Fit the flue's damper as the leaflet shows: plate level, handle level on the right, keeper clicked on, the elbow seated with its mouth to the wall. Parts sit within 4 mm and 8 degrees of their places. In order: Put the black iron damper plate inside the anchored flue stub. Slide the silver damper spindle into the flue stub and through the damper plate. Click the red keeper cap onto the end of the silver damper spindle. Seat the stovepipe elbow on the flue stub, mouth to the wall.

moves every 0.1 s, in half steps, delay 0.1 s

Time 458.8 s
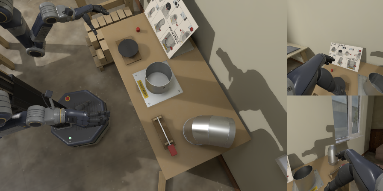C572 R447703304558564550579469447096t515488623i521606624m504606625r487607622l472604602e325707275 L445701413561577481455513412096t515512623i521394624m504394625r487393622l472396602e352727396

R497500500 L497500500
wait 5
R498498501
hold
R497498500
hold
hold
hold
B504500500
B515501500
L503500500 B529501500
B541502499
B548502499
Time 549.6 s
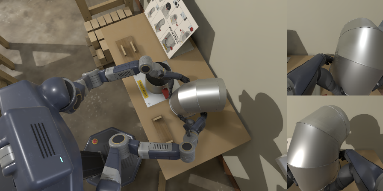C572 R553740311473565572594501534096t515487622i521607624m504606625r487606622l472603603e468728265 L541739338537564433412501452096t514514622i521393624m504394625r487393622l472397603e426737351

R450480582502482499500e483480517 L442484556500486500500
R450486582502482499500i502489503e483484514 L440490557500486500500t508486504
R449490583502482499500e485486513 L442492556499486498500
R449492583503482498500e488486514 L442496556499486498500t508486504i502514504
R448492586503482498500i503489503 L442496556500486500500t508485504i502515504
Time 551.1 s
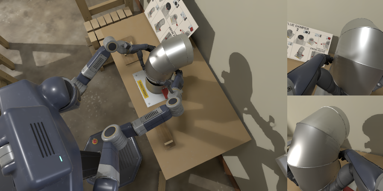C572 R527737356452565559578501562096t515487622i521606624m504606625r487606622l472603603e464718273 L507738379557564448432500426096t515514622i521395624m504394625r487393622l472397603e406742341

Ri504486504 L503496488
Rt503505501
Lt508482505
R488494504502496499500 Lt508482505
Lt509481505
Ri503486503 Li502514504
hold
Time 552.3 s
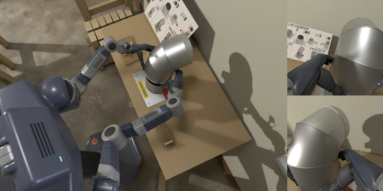C572 R528737356452565559578501562096t515488622i521605624m504606625r487606622l472603603e464718273 L507738378556564448432500427096t515513623i521394624m504394625r487393622l472397603e406742341

R489498505504496499500 L505498489t509483504i502514503
R489502505504494499500 L503502488502498499500t510483504
R492508506504492499500 L504508485502496499500
R492512506504490499500 L504510485502494499500
R492516506504490499500 L504514485502494499500
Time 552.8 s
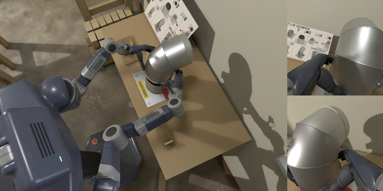C572 R528740356450564559576499565096t515487622i521605624m504606625r487606622l472603603e466719272 L507740378558565451434501425096t515513623i521395624m504394625r487393622l472397603e406744338

R492516506504490499500 L505516487502494499500t509482504
R491516504 L505516487502496499500
R488516504502494499500 L505514487500498500500
R486516505 L503514488500498500500
R486514505 L505516489
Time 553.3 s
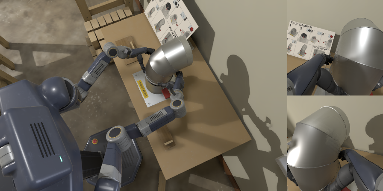C572 R529745357448563558574499568096t515487622i521605624m504606625r487606622l472603603e469720271 L507745378560565454437502422096t515513623i521395624m504394625r487393622l472397603e407746332

R486516505 L506518488t510481505e498502494
R486518505 L506520488
R485518503 L505520489
R485514503e498498501 L506516488
R485510503 L506510488t510481505
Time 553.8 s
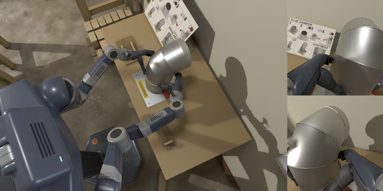C572 R529751357448563558574499568096t515487622i521605624m504606625r487606622l472603603e469721271 L507751378560565454437502422096t515513623i521395624m504394625r487393622l472397603e407747330

R485504503 L505506489
R485502503
Lt509480504
Lt508481504i500514503
hold
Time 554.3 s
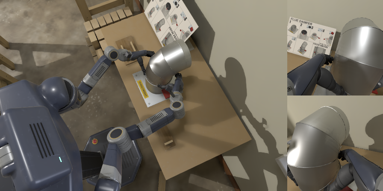C572 R529752357448563558574498568096t516488622i522605624m504606625r487606622l472603603e470721271 L507751378560565454437503422096t516513623i522395624m504394625r487393622l472397603e407747329

hold
Lt507480504
hold
hold
hold
Lt506480504
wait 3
R488500501i502486504 L503500490t506480505
R492500499 L499500496
R499498491 L493498500
R506496484 L487494506i500513503
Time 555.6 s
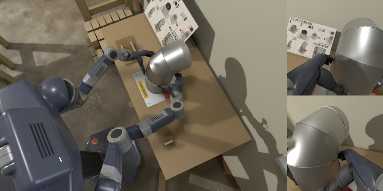C572 R530752356448563558573498568096t517489622i522604625m504606625r487606622l472603603e470721271 L506752378560565454437502422096t517511624i521397625m504394625r487393622l472397603e407747329

R516494474i501489502 L480488514t504484504i500511503
R526492464t498498501 L472478520t503488502i500508502
R536492454t497497500i500497500 L466468524t501495501i500504501
R544494451t497497500i499508499 L462458529t498507499i500490498
R544494454i498513498 L459450532t495515497i500486497
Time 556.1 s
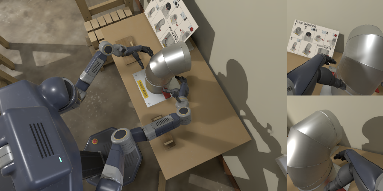C572 R538750347448563557573498569096t516489623i523595627m504606625r487606622l472603603e475722269 L498745385560565454437503422082t520497627i521406627m504394625r487393622l472397603e404745334

R537494459i498511497 L459444532t496515496i500488497
R528494467i499506498 L463448527t497510497e477474541
R518494477 L469456522
L479468515
R501498494 L486480508
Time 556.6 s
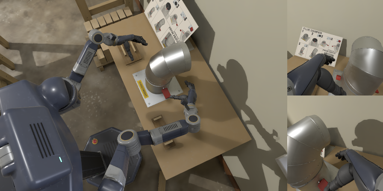C572 R545749340448563557573498569096t515488623i521606624m504606625r487606622l472603603e481721268 L489733392560565454438502422096t515512623i521395624m504394625r487393622l472397603e399740342

L492490503
hold
hold
hold
L499498496
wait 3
R502492496t500502501i500496501r500498500l499500500
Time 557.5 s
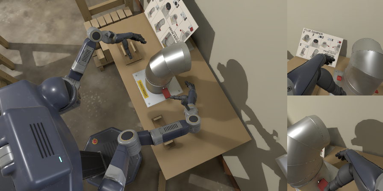C572 R545749340447563557573498569096t515488623i521606624m504606625r487606622l472603603e481721268 L488732393560565454437502422096t515512623i521395624m504394625r487393622l472397603e399739343

R505484497t500509502i500491502m500498500r500492500l500496502
R509474499t500507501i500490501m500493500r500493500l500494503e510482510
R510466500t500513501i500488500m500488500r500489500l500489505
R513460501i500490500m500488500r500489500l500488503
R514458500t500507500i500490500m500488500r500489500l500488502
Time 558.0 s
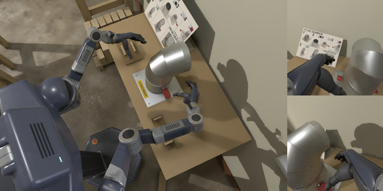C572 R548742340447563557573498569076t515501626i521590626m504595625r487593622l472589609e483718270 L488732393560565454437502422096t515512623i521395624m504394625r487393622l472397603e399739343

R514456500i500489500m500488500r500489500l500490500
R513458501t500495498i500497500m500495500r500496500l500501499
R515458504t500501500i500496500m500495500r500495500l500499499
R514458510t500504500i500495500m500495500r500495500l500497500
R513460518t500504500i500496500l500497500
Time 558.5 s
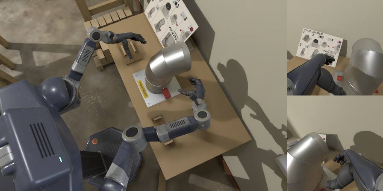C572 R552731342447563557573498569062t515504625i521580626m504583626r487582622l473580609e488712272 L488732393560565454437502422096t515512623i521395624m504394625r487393622l472397603e399739343

R512462523t500503500i500495500m500495500r500495500l500496500
R511464529t500504500i500494500m500495500r500495500
R509466530i500494500m500495500r500494500l500497500
R506472525t500504500i500494500m500495500r500494500l500496500
R501482522t500504500i500494500m500495500r500494499
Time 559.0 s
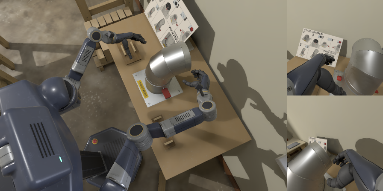C572 R555722350447563557572498569050t515509625i521572626m504575626r487574622l473576610e493705273 L488732393560565454438502422096t515512623i521395624m504394625r487393622l472397603e399739343

R497490517t500505500i500493500m500494500r500494500l500496500
R495496513t500506500i500493500m500495500r500494500l500496500
R494498512t500506500i500493500m500494500r500495500l500496500
R492498513t500507500i500493500m500494500r500494500l500495500
R489500513t500507500i500492500m500494500r500494500l500495500
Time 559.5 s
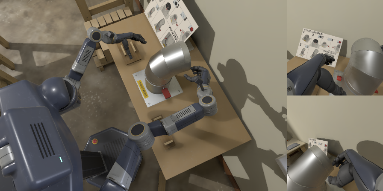C572 R555721354448563558573498568031t515518625i520562626m504566626r487564622l472569610e494702273 L489732393560565454437502422096t515512623i521395624m504394625r487393622l472397603e399739343

R485500513t500507500i501498499m500494500r500495500l500494500
R482502513t500507500m500494500r500494500l500494500
R482504513t500507500m500494500r500494500l500494500
Rt500507500m500494500r500494500l500494500
Rt500507500i500499500m500494500r500494500l500494500
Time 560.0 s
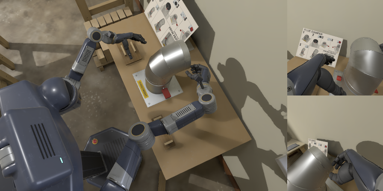C572 R556720356449563558574497568016t515529625i521562625m504556626r487555622l472559610e495701273 L489732393560565454437502422096t515512623i521395624m504394625r487393622l472397603e399739343

Rt500507500m500494500l500494500
Rt500507500
Rt500507500
Rt500507500
R485504503t500506499i500498500m500498499r500499500l500498500
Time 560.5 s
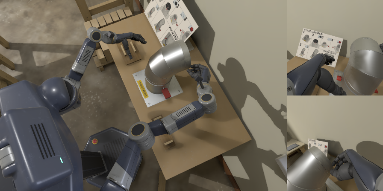C572 R555720356449563558574497568002t515539625i521562626m504550626r487551622l472553610e495701273 L489732393560565454437502422096t515512623i521395624m504394625r487393622l472397603e399739343

R486504498t501513495i500493498m500496498
R486506490t503524488i499485495m501492496
R490504480t505533479i499478491m501489494
R492502469i499479491
R494502457t502515490i500482493m500498498r500502500l500502500e494508499
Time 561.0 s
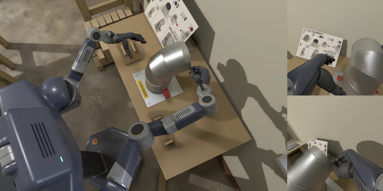C572 R555721353448563558573498568000t518555618i520561626m506544622r487550622l472552610e493703273 L488732393560565454438502422096t515512623i521395624m504394625r487393622l472397603e399739343

R500500451t498495501i500491497m499507501r500507500l500505500e497506500
R502498452t497473506i501505500m498522504r500515500l500516500
R504496453t497481506i500499500m500514504r500507500l500505500
R501496457t498478505i500508501m499513502r500509499l501509500
R500498458t499493501i500502500m499505500r500503500l501504499
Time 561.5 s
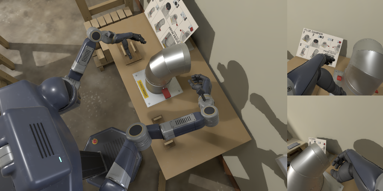C572 R556721341448563557573498569013t515533624i521562626m505560625r487562622l472562610e492706273 L488732393560565454438502422096t515512623i521395624m504394625r487393622l472397603e399739343

R498496460t500488500i500510500m499512500r500510500l501510500
R498496460t500498500i500501500m500504501r500502500l500503500
R499496464t500492500i500508500m500509500r500509500l500509500
R500496468t500486500i500514500m500514500r500512500l500514500
R501496477t500478500i500522500m500518500r500520500l500519499
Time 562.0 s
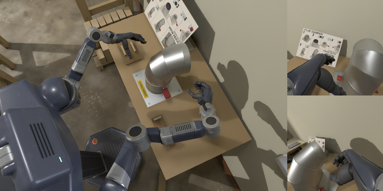C572 R556720332448563557573498569033t515523625i521571626m504571625r487571622l472573610e491709272 L488732393560565454437502422096t515512623i521395624m504394625r487393622l472397603e399739343

R500498486t500474500i500525500m500522501r500523500l500520496
R499500491t500476498i500521499m500525499r500526500l500518494
Rt500484498m500519499l500513495
R498498497i500507498
Rl500504498
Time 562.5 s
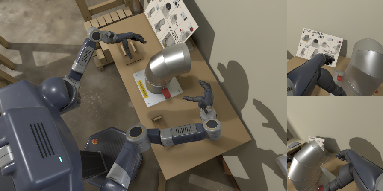C572 R556720329448563557573498569096t515488623i521603625m504606625r487606622l472602603e491709271 L488732393560565454437502422096t515512623i521395624m504394625r487393622l472397603e399739343

hold
Rt500502501i500499501m500498500r500498500l499500500
R497500500l500499500
R495500506i500495501m500497500l500499501
R490502514t500509501i500492501m500490500r500491500l501494503
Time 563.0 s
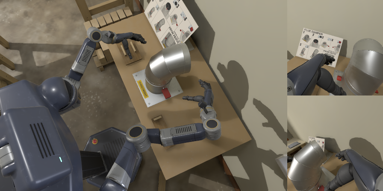C572 R556720330447563557573498569096t515490624i521603625m504604625r487604622l472603603e491709271 L488732393560565454437502422096t515512623i521395624m504394625r487393622l472397603e399739343

R487502519t500512501i500492500m500488500r500489500l500493504
R485502523t500512500i500488500m500488500r500489499l500494503
R483504524t500510500i500488500m500488500r500489500l500493503
R484504526t500511500i500488500m500488500r500488500l501491503
R484504526t500512500i500488500m500488500r500488500l500492502
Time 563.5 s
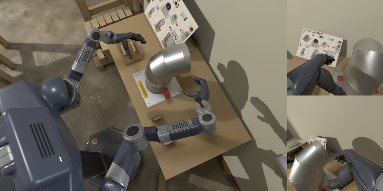C572 R552721337447563557572498569063t515507625i521585625m504585625r487586622l472591608e488710273 L488732393560565454437502422096t515512623i521395624m504394625r487393622l472397603e399739343

R484502526t500511500i500488500m500488500r500488500l500487501e489492508
R484502526t500502500i500495500m500495500r500495500l500495500
R489502525t500502500i500495500m500495500r500495500l500496500
R493502525t500503500i500495500m500495500r500495500l500496500
R501500522i500495500r500495500l500496500
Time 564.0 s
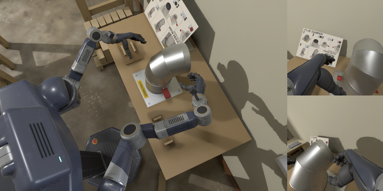C572 R549722345447563557572498569041t515516625i521573626m504573625r487574622l472580609e486708274 L488732393560565454437502422096t515512623i521395624m504394625r487393622l472397603e399739343

R507500520t500505500i500494500m500495500r500495500l500496500
R510498517t500505500i500494500m500495500r500495500l500496500
R510498517t500505500i500495500m500495500r500495500l500496500
R507498517t500506500i500495500m500495500r500495500l500496500
R506498515t500506500i500496500m500495500r500495500l500496500
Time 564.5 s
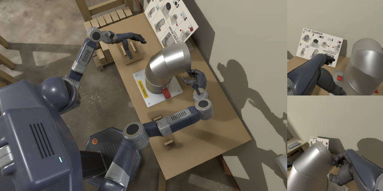C572 R551723351447563557573498569026t515523625i521563625m504566625r487567622l472574609e489706274 L488732393560565454437502422096t515512623i521395624m504394625r487393622l472397603e399739343

R506498515t500506500i500497501m500495500r500495500l500495500
R504498517t500506500i500497501m500495500r500494500l500495500
R503500515t500506500i500497501m500495500r500494500l500495500
R502500513t500506500i500496500m500495500r500494500l500494500
R501500512t500506500i500496500m500495500r500494500l500494500
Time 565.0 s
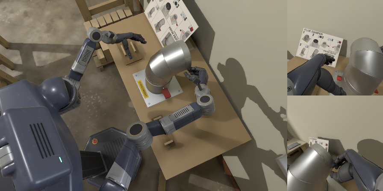C572 R553723356447563557573498569007t515533625i521553625m504557625r487557622l472565609e493702274 L488732393560565454437502422096t515512623i521395624m504394625r487393622l472397603e399739343

R500498507t500506500m500495500r500494500l500494500
Rt500506500m500495500l500494500
Rt500506500i501500501l501494500
Rt501509497i500496499m500497499l501493500
Rt502523490i499489495m501494497
